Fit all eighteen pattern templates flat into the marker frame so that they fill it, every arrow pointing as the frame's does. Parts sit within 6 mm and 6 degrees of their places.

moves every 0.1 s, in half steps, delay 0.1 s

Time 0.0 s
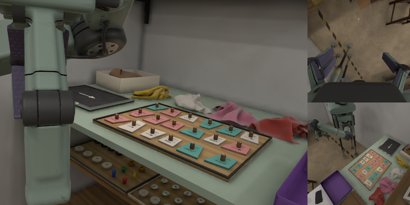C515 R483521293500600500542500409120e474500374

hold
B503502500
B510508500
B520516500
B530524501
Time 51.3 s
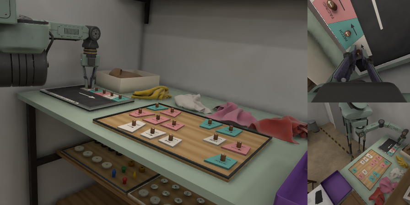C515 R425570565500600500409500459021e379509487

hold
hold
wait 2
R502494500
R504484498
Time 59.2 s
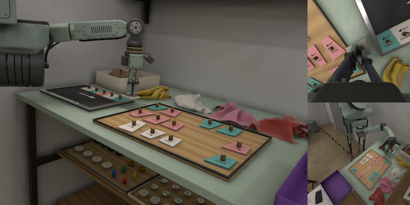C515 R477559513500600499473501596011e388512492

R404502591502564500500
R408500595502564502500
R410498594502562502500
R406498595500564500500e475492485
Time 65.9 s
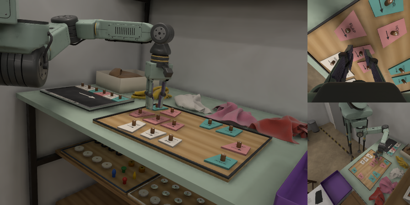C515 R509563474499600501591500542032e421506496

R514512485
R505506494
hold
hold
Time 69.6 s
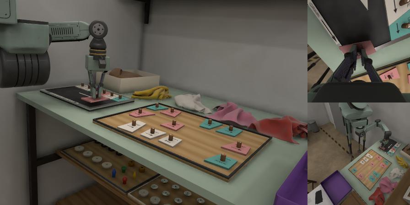C515 R447565502500600500590500544011e361518476

R498510502
R500506500
R502506498
hold
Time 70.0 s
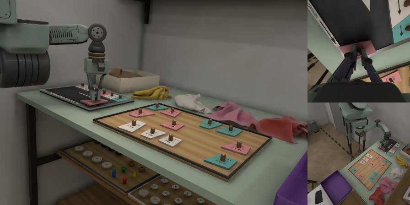C515 R447567502500600500590500544011e361518476

R500502500
hold
hold
hold
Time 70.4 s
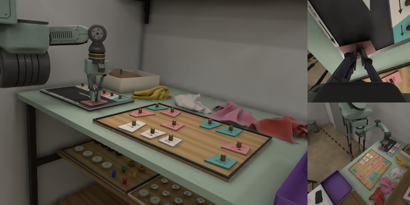C515 R447568502500600500590500544011e361519476

hold
R500502500
R502504500
R502506500
R502508502
R500508500
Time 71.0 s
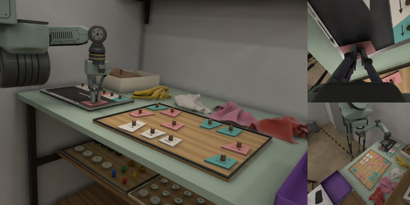C515 R447569502500600500590500544011e361519476

R502504496
R503502492
hold
R500504498
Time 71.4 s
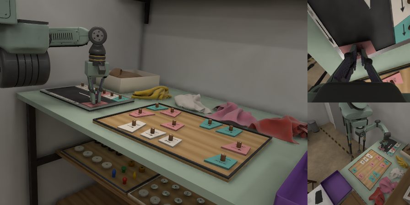C515 R447569501500600500590500544011e361519477

hold
hold
hold
R502500500500500500520
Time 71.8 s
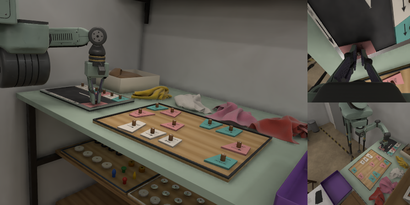C515 R447570501500600500590500544011e361520476

hold
hold
hold
hold
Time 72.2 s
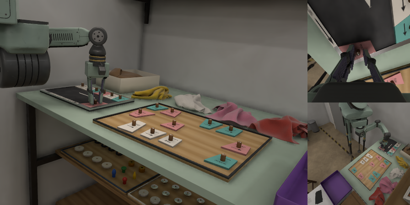C515 R448570501500600500590500544031e361520477

hold
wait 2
R500494500
R502486498
R511470495
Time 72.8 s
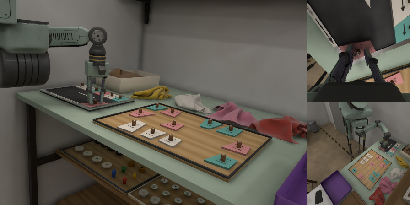C515 R448569501500600500590500544031e361519477

R521460492
R542458486500502500500
R562466480
R583478472
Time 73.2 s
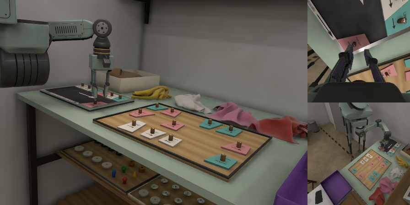C515 R456561499500600500590500543031e368514481

R596488467
R604498462500502500500
R606502460
R598508464
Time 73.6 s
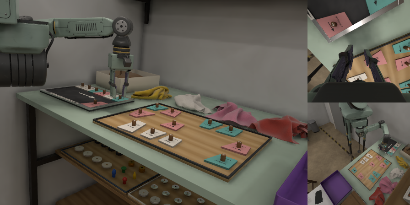C515 R477559491499600500590501543031e387509491

R588512469
R567518475500502498500
R548522483
R529518491
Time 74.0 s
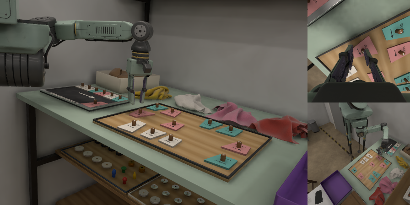C515 R492563486499600500591501542031e402509495

R517512496
hold
hold
hold
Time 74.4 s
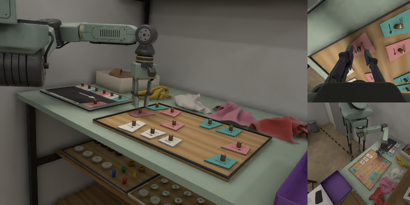C515 R493564485500600500591500542031e404510496

hold
R500510500
R502520500
R502524500
R500522500500500500477
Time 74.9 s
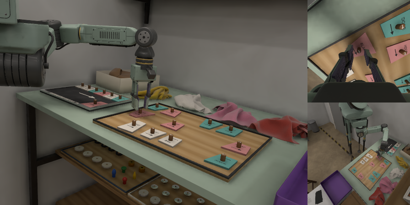C515 R494568485500600500591500542031e404511496

R498516500
R498512502
hold
hold
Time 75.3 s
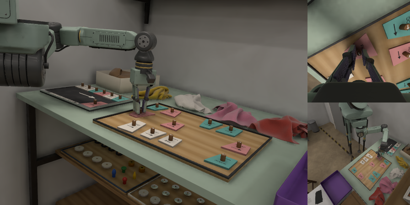C515 R493570485500600500591500542011e404513496

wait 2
R500500500500500500497
R500500500500500500497
R500500500500500500497
R500500500500500500497
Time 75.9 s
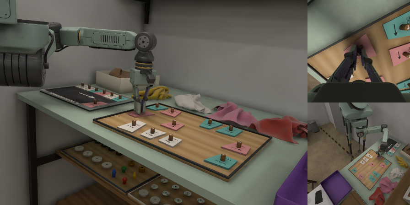C515 R493570485500600500591500542011e404513496

R500498500500500500497
R500492500500500500497
R500486502500500500497
R491474505500500500497
R481466512500500500497
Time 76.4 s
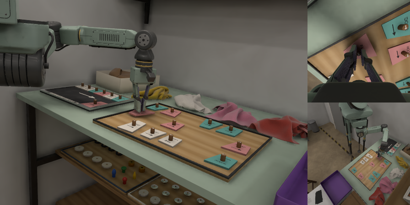C515 R493567486500600500591500542011e403511496

R460460518500500500497
R439462524500498500497
R420470532500498500497
R405480541500498500497
